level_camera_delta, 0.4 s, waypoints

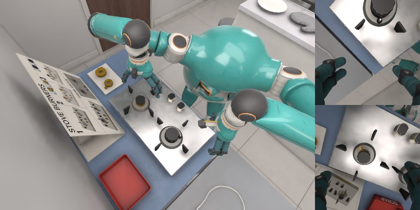R -40 521 366, 1 100 0, 92 -1 -38, 126, tips 0 -75 146, 12 74 147, -12 74 147. L 217 543 174, 0 100 0, 6 0 100, 84, tips 0 54 146, 12 -46 147, -12 -46 147. Base. Camera 721, 4 88 48, 100 -4 0

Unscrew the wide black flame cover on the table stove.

R427504541500500501500i500500500 L408531531500592501492t500493500i500505500m500505500 B500500500
